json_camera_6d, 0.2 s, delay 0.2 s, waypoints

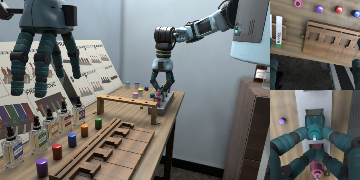R 110 -3 840, -3 96 27, 93 13 -34, 13, tips 19 -15 130, 19 14 131, -19 6 130, -19 -4 131. L -149 -20 358, -4 96 27, 13 -26 96, 112, tips 19 66 131, 19 -66 131, -19 -66 131, -19 66 131. Base. Camera 301, 4 -96 -27
{"right": {"position": [0.110, -0.003, 0.840], "rotation": [0.363, -0.240, 0.900, 0.931, 0.129, -0.341], "gripper": 0.013, "thumb": [0.019, -0.015, 0.130], "index": [0.019, 0.014, 0.131], "middle": [-0.019, 0.006, 0.130], "ring": [-0.019, -0.004, 0.131]}, "left": {"position": [-0.149, -0.020, 0.358], "rotation": [-0.991, -0.069, 0.113, 0.127, -0.259, 0.957], "gripper": 0.112, "thumb": [0.019, 0.066, 0.131], "index": [0.019, -0.066, 0.131], "middle": [-0.019, -0.066, 0.131], "ring": [-0.019, 0.066, 0.131]}, "base": [0.000, 0.000, 0.000]}

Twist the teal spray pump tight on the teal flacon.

{"right": {"position": [0.108, -0.004, 0.841], "rotation": [0.481, -0.213, 0.850, 0.876, 0.161, -0.455], "gripper": 0.000, "thumb": [0.019, -0.003, 0.126], "index": [0.019, -0.005, 0.122], "middle": [-0.019, -0.011, 0.121], "ring": [-0.019, 0.014, 0.121]}, "left": {"position": [-0.149, -0.020, 0.358], "rotation": [-0.991, -0.070, 0.113, 0.127, -0.259, 0.957], "gripper": 0.112, "thumb": [0.019, 0.066, 0.131], "index": [0.019, -0.066, 0.131], "middle": [-0.019, -0.066, 0.131], "ring": [-0.019, 0.066, 0.131]}, "base": [0.000, 0.000, 0.000]}
